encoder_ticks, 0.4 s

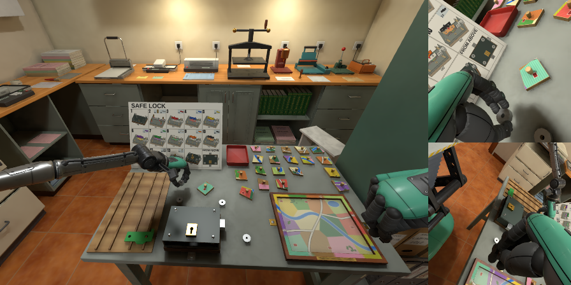R joints 5 59 18 129 107 -102 -49, 296 -260 1082, 0 0 -100, -3 100 0, 0, tips 15 59 118, 22 44 122, 5 40 120, -10 42 57, -21 42 51. L joints 76 49 -100 84 73 -31 12, 565 193 855, 0 0 -100, -85 52 0, 17, tips 16 -31 124, 24 -62 125, 7 -63 125, -10 -43 56, -22 -42 51. Torso joints 326. Base. Head 6 34. Camera 110 10 1397, 80 9 -60, 11 -99 -1
2099,2714,2250,3512,3264,888,1490,0,15,59,118,22,44,122,5,40,120,-10,42,57,-21,42,51,2918,2604,914,3004,2880,1699,2185,17,16,-31,124,24,-62,125,7,-63,125,-10,-43,56,-22,-42,51,326,0,0,2048,2119,2433

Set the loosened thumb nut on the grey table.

2099,2714,2250,3512,3264,888,1490,0,17,64,116,21,40,121,5,41,120,-10,42,57,-21,42,51,2885,2581,930,2936,3035,1723,1943,2,17,-40,121,23,-56,123,7,-60,124,-11,-44,55,-21,-41,51,326,0,0,2048,2119,2433
